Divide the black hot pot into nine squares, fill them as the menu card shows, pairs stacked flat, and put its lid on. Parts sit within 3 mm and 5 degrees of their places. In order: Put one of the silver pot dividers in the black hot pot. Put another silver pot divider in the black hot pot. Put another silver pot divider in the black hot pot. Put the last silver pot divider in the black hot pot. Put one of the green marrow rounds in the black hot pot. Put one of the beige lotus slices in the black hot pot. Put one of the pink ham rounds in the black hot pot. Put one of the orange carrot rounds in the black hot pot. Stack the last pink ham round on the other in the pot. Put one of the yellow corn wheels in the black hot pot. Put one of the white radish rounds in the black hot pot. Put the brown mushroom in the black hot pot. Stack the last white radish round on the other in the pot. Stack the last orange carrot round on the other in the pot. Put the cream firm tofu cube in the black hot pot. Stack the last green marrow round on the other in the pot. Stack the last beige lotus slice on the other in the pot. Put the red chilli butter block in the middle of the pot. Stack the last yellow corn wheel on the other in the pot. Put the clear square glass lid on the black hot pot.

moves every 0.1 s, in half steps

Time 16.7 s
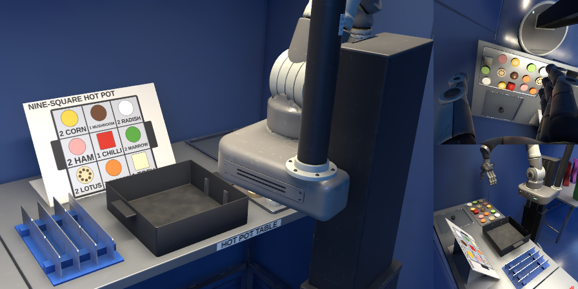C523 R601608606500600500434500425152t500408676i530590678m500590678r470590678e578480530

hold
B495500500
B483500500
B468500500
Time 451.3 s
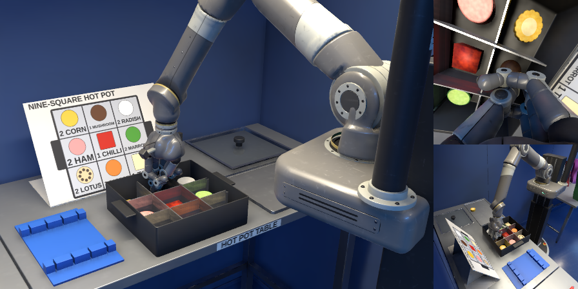C523 R468668574496600503419495558000t500525674i530475619m500540692r470475619e520519541

R503500496
hold
R503498496
hold
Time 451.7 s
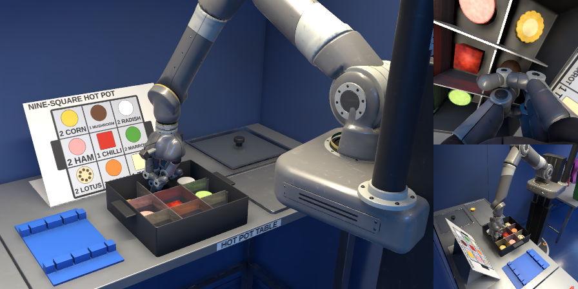C523 R468668573496600503419495558000t500525674i530475619m500540692r470475619e520518541

hold
R498494501
R498486501
R500476500
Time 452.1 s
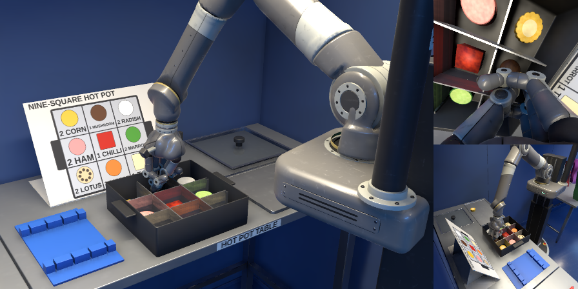C523 R468667573496600503419495558000t500525674i530475619m500540692r470475619e520517541

R502468499
R500446500
R501424502
R509418516498502497500
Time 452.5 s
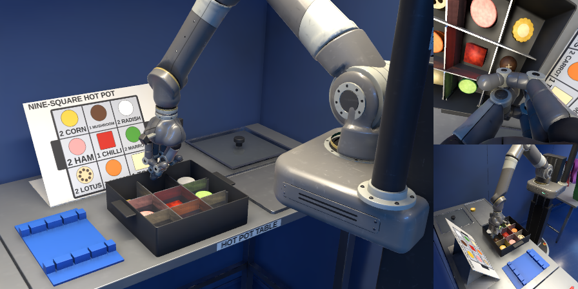C523 R468655573496600503419494558000t500525674i530475619m500540692r470475619e524510537

R515426531494502494500
R514446533494500494500
R512466525494500494500
R506484510
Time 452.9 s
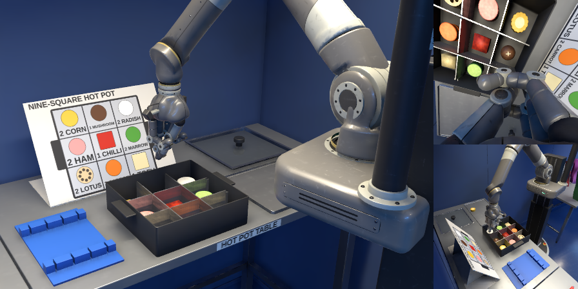C523 R471642579499600500419499559000t500525674i530475619m500540692r470475619e530505537

R501496502
hold
hold
hold
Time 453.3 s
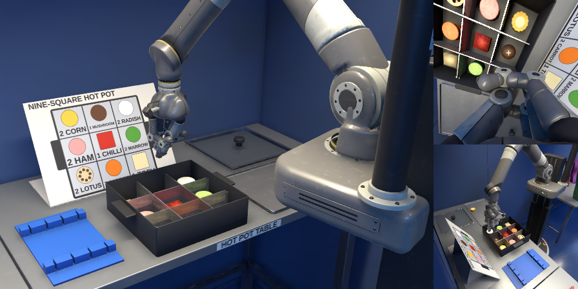C523 R471642579500600500419500559000t500525674i530475619m500540692r470475619e530505537

R517504486502506499500
R536508470503516501500
R556508453502526503500
R574510440501532502500
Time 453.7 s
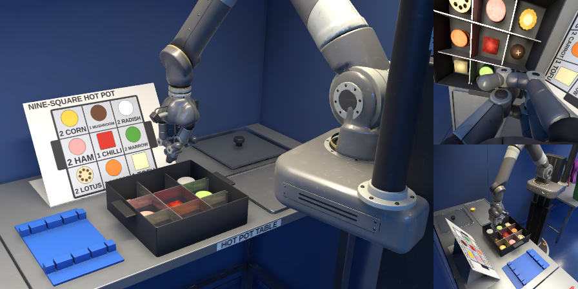C523 R481644571499600501429499570000t500525674i530475619m500540692r470475619e532500534

R583514435503536501500
R584514432503538501500
R585512431501538502500
R584514432501536502500
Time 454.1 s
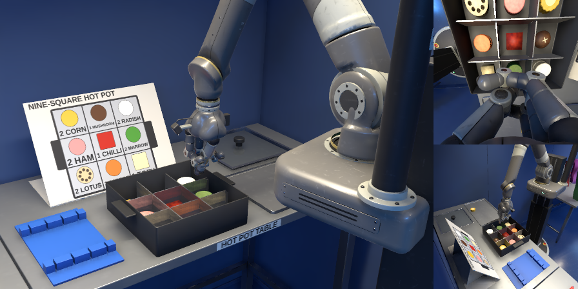C523 R499647556498600503452496588000t500525674i530475619m500540692r470475619e536492525

R578520438503534501500
R562528447502530499500
R536544466500516500500
R514558488500504500500
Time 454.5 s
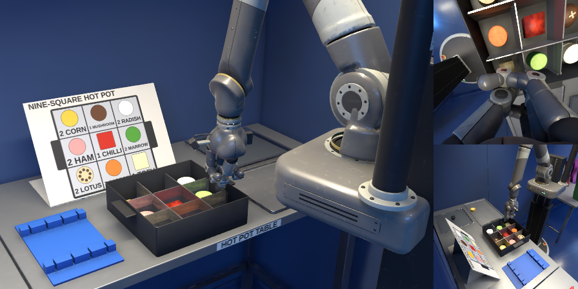C523 R510655547498600505468495594000t500525674i530475619m500540692r470475619e534490521

R502560499
R497550499
R497532499
R500516500
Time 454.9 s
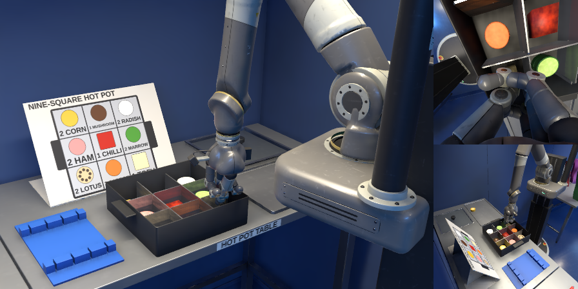C523 R510664547498600505467495594000t500525674i530475619m500540692r470475619e527498527

hold
hold
R499500498
hold
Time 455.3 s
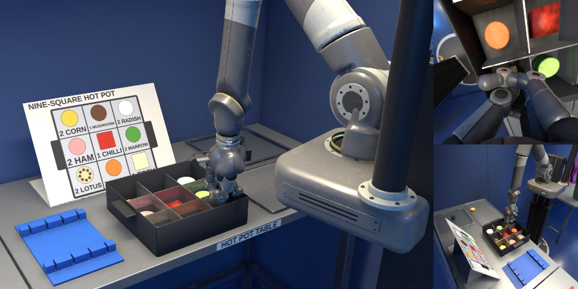C523 R510665547498600505467495594000t500525674i530475619m500540692r470475619e526499527

hold
hold
R500502500
R500504500
R498506501
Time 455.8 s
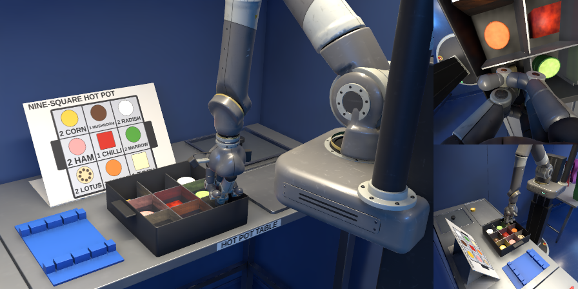C523 R510665547498600505467495594000t500525674i530475619m500540692r470475619e526500527

R498506501
hold
hold
R501500497
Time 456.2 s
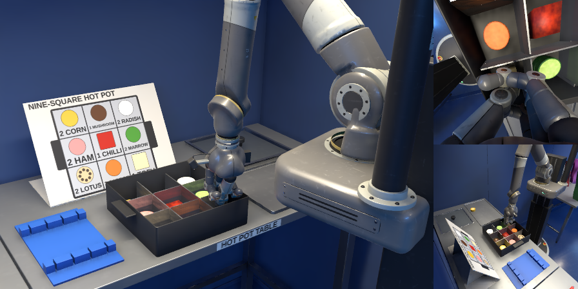C523 R510666547498600505467495594000t500525674i530475619m500540692r470475619e525500527

R500500496
hold
hold
R500494500
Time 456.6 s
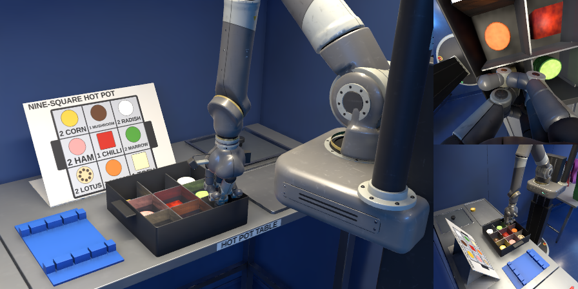C523 R509666546498600505467495594000t500525674i530475619m500540692r470475619e525500527

R500488500
R502480499
R502470499
R503448501
